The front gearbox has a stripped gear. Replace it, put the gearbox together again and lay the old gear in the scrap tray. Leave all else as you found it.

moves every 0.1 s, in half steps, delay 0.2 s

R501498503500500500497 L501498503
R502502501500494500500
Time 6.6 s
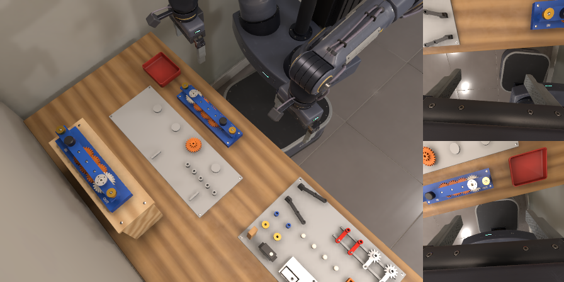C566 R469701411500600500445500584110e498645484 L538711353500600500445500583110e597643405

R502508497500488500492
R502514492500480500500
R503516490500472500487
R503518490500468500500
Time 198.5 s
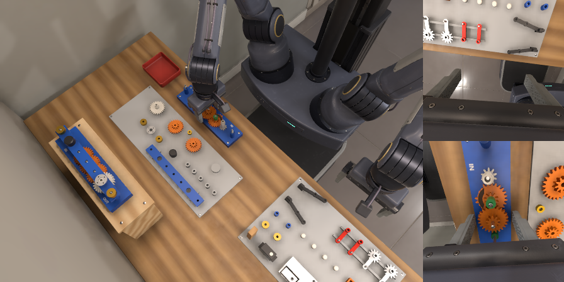C566 R480745381500600500426500433063e493645446 L574711303500600500429500571110e621643365

hold
R502498501500500500492
R501500503500500500484
hold
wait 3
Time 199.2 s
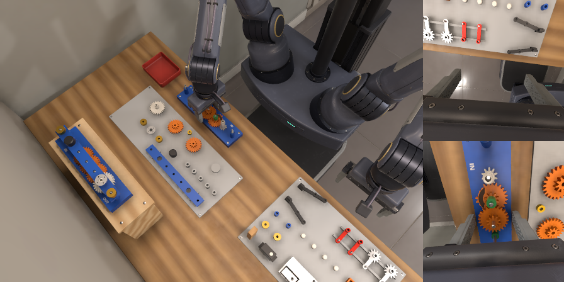C566 R480745381500600500426500433052e493645446 L574711303500600500429500571110e621643365

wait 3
R502496501
R502494501
R501492503498502499500
R501490503
R501488503500500500500
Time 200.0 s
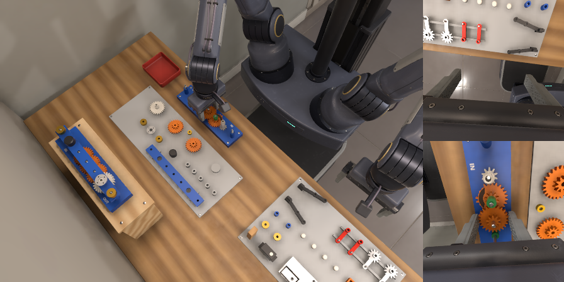C566 R480744381500600500426500433050e493645447 L574711303500600500429500571110e621643365

R502486501
R500486500
R500488500
R501488503
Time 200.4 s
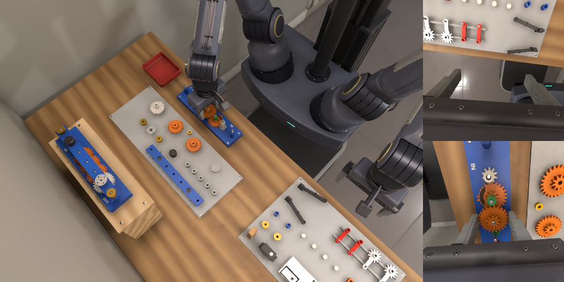C566 R480742381500600500426500433050e493645448 L574711303500600500429500571110e621643365

R501486503
R501486503
R501488503
R501488503
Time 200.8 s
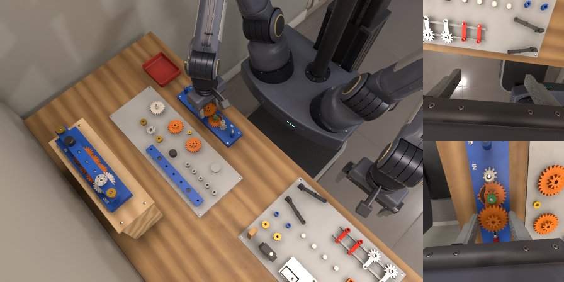C566 R480739381500600500426500433050e494644449 L574711303500600500429500571110e621643365

R499488502
R500488500
R502488501
R502488501
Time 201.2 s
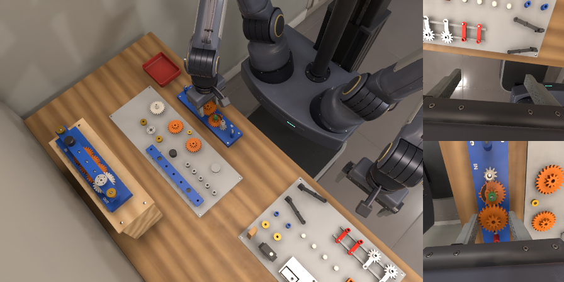C566 R480737381500600500426500433050e495644450 L574711303500600500429500571110e621643365

R501488503
R501488503
R501488503
R501488503
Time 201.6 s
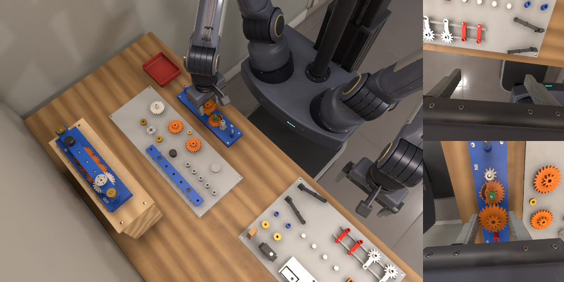C566 R480735381500600500426500433050e495644451 L574711303500600500429500571110e621643365

hold
R502494501
hold
hold
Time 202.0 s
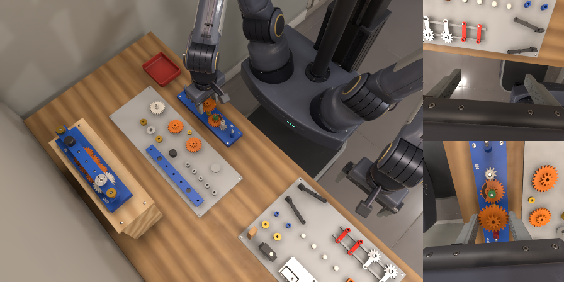C566 R480733381500600500426500433050e495644452 L574711303500600500429500571110e621643365

hold
R496500484
R494498462
R496498442
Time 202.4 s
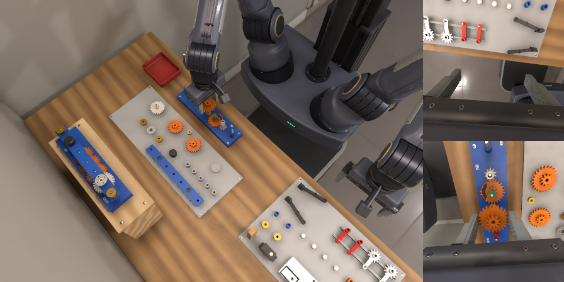C566 R480733380500600500426500433050e495644450 L574711303500600500429500571110e621643365

R499500433
R507504428
R512504426
R516506424
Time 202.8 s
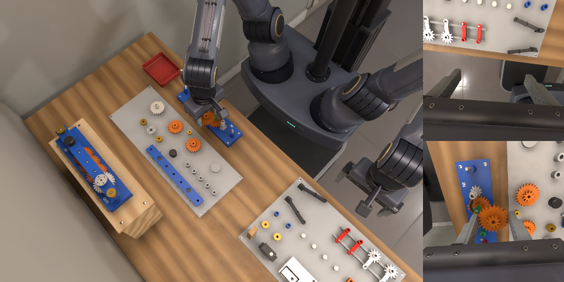C566 R480734364501600500426501433050e492647438 L574711303500600500429500571110e621643365

R516506424
R514506427
R514506427
R515508430
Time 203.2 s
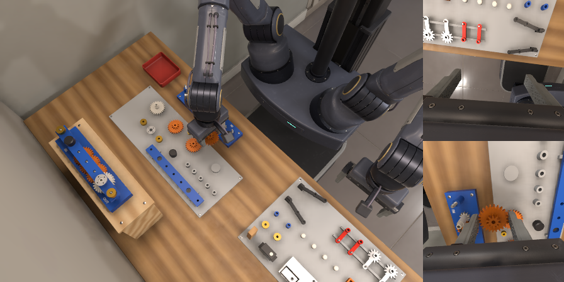C566 R483735350501600500426501433050e490651424 L574711303500600500429500571110e621643365

R515512435
R511530453
R506548473
R501548491
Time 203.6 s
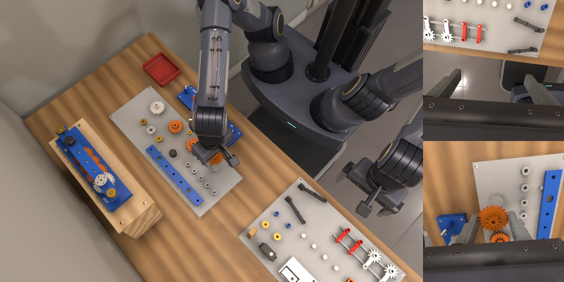C566 R486738337500600500426500433050e491657411 L574711303500600500429500571110e621643365

R500536500
R501524503
R501512503
R499506502
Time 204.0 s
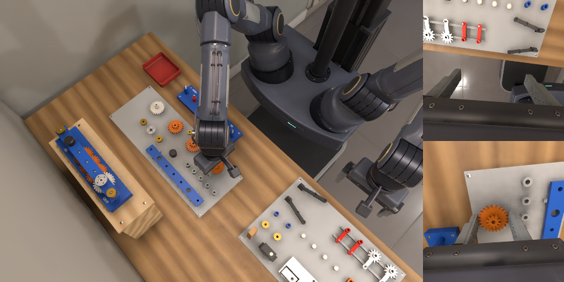C566 R486747335500600500426500433050e490659408 L574711303500600500429500571110e621643365

R499504502
R501502503
hold
hold
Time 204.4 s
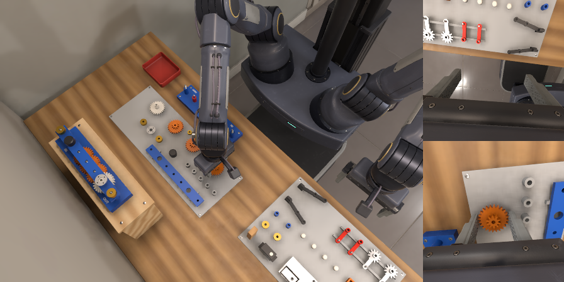C566 R486748335500600500426500433050e490660408 L574711303500600500429500571110e621643365

hold
hold
R501500503
hold
hold
R501500503500500500515
R501500503500500500510
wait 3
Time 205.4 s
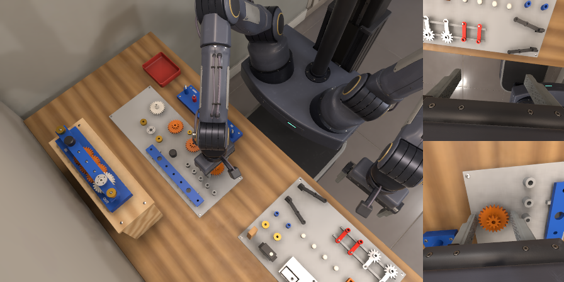C566 R486748335500600500426500433065e490660408 L574711303500600500429500571110e621643365

hold
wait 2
R499476502
R499454506500500500494
R499444522
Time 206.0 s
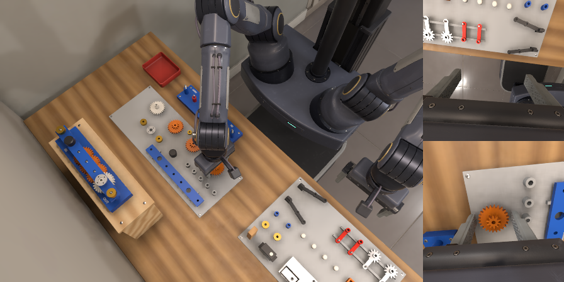C566 R486747335500600500426500433060e490659408 L574711303500600500429500571110e621643365

R498448543500500500485
R497460565
R497470581500500500491
R495478589
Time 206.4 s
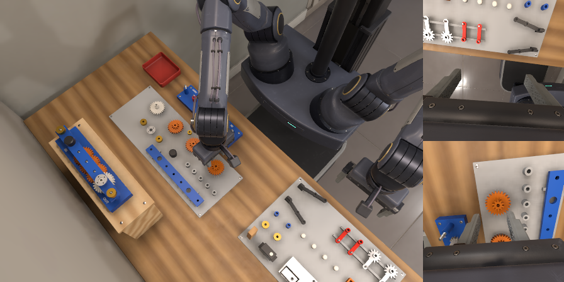C566 R485736343500600500426500433045e491653418 L574711303500600500429500571110e621643365

R495478592500500500491
R496484588
R500490588
R505510579
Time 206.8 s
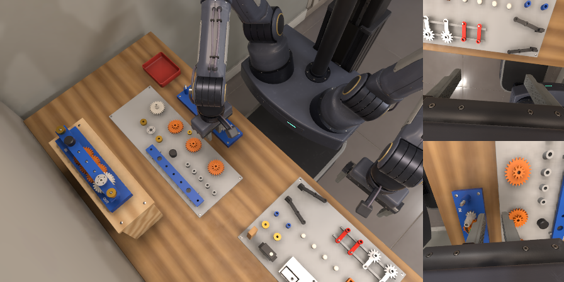C566 R484732363500600499426499433027e492647435 L574711303500600500429500571110e621643365

R513530565
R511538541
R503534518500500500503
R501526505
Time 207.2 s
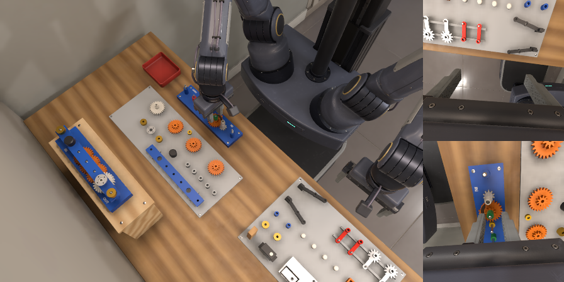C566 R486737374500600499426500433027e494645445 L574711303500600500429500571110e621643365

R501516503
R501508503500500500495
R499504502
hold
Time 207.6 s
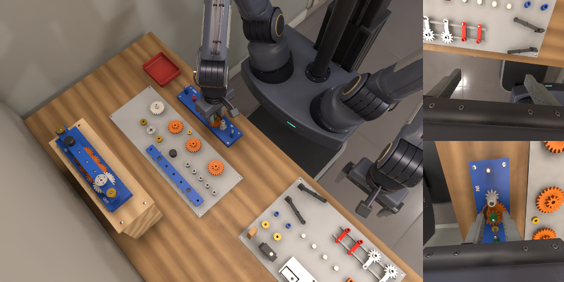C566 R486741375500600499426500433030e493645443 L574711303500600500429500571110e621643365

R501500503500500500505
hold
hold
R500498500
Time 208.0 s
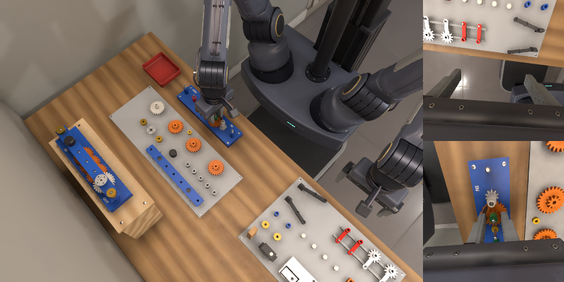C566 R486742375500600499426500433025e493645443 L574711303500600500429500571110e621643365

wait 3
R501500503500500500485
R502500501
hold
R502498501
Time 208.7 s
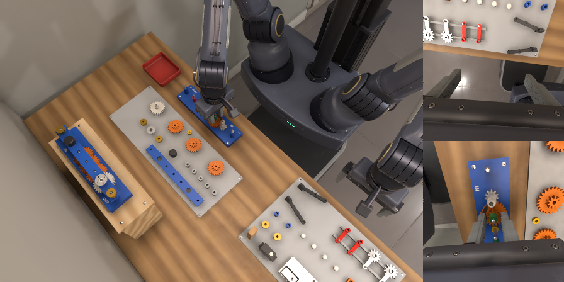C566 R486742375500600500426500433025e493645443 L574711303500600500429500571110e621643365

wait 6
R501498503
R501494503
R501492503
R501490503
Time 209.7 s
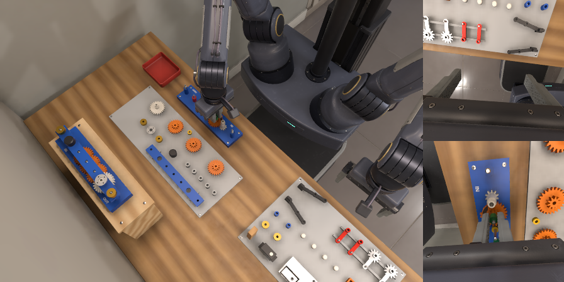C566 R486741375500600500426500433013e493645443 L574711303500600500429500571110e621643365

R501488503
R501488503
R501488503
R502488501
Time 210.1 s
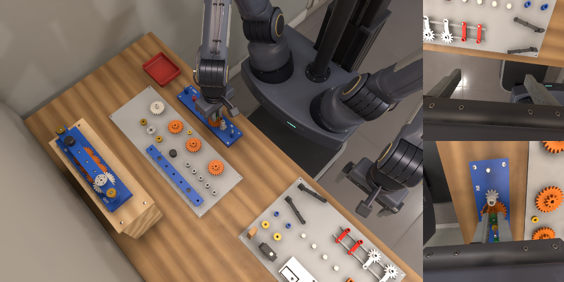C566 R486739375500600499426500433013e494645444 L574711303500600500429500571110e621643365

R502488501
R502488501
R501488503
R501488503
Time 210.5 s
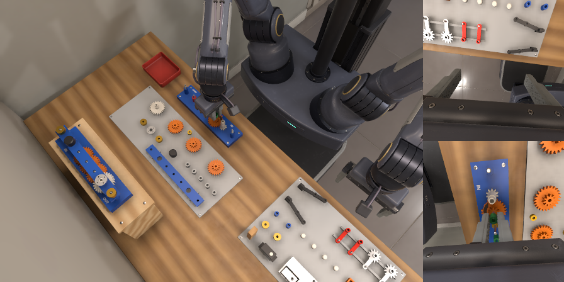C566 R486737375500600500426500433013e494645445 L574711303500600500429500571110e621643365

R499488502
R499488502
R501488503
R501488503
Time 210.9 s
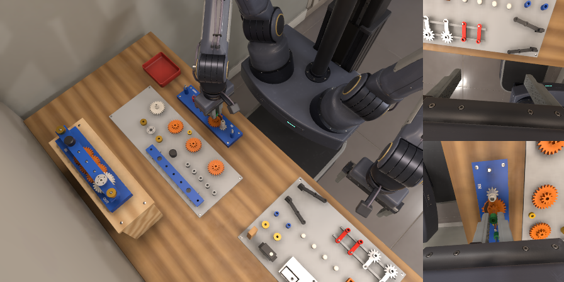C566 R486735375500600500426500433013e495644446 L574711303500600500429500571110e621643365

R502490501
R500494500
R500496500
R501498503
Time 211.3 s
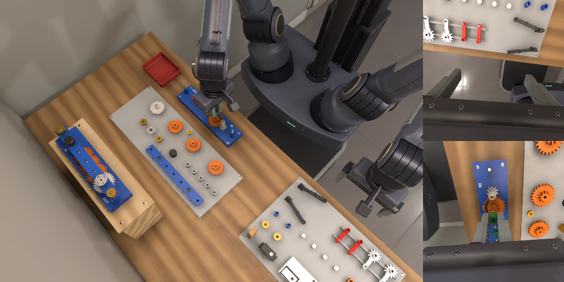C566 R486733375500600500426500433013e495644447 L574711303500600500429500571110e621643365

hold
hold
hold
R492498482
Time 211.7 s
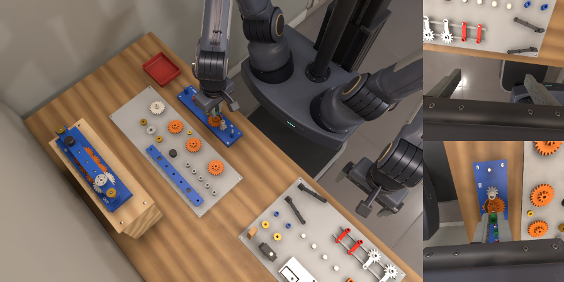C566 R486733375500600500426500433013e495644447 L574711303500600500429500571110e621643365

R484500461
R484508440
R488514429
R489520420
